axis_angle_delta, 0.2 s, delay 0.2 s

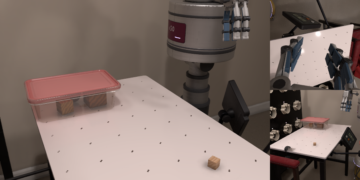R 209 417 1070, 8 25 -96, 35 90 27, 66. Camera 911 1078 1261, -41 -82 -40, -90 44 0

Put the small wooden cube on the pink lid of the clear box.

position: 2.8 2.7 -0.8; rotation: 0.54 -0.05 -0.84 19.1
